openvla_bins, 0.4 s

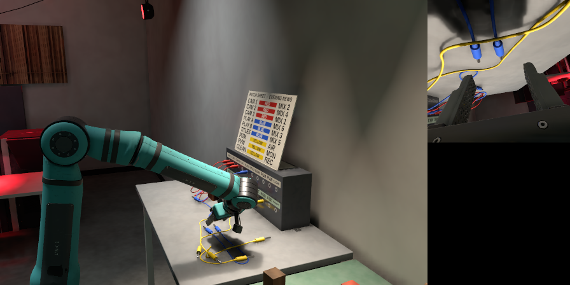R 11 285 1258, -39 54 74, -83 12 -54, 60. Camera 604, -1 -98 -20

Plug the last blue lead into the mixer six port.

112 150 149 128 134 130 63
